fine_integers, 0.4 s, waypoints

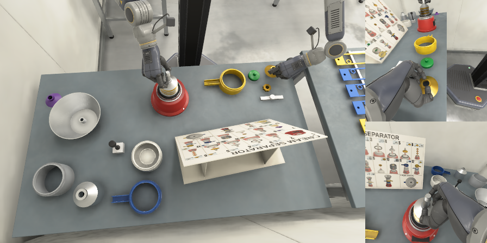R 439 -160 159, 14 45 -88, 97 -26 2, 11, tips 17 28 107, 18 63 108, 6 45 63, -10 43 56, -22 42 51. L 324 331 19, -40 -23 -88, -51 86 0, 11, tips 18 -28 107, 18 -64 108, 6 -44 64, -10 -41 57, -21 -40 52. Base. Camera 821 -152 791, -33 5 -94, 8 100 2
43862,-16044,15878,-22180,-17126,-5707,1140,1659,2776,10673,1793,6343,10822,632,4489,6285,-1011,4325,5572,-2180,4157,5062,32358,33147,1913,7004,-25747,1703,1099,1774,-2792,10701,1779,-6356,10824,623,-4427,6367,-1020,-4131,5714,-2144,-4028,5193,0,0,0

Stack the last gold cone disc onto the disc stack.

43480,-18029,19324,-22353,-16938,-5725,1878,1609,2231,10678,1692,7049,10829,632,4489,6385,-1011,4225,5672,-2180,4157,5162,33448,27894,7871,7004,-25747,1694,0,1704,-2987,10512,1875,-5785,10562,624,-4544,6302,-1008,-4369,5543,-2154,-4150,5053,2,1,0
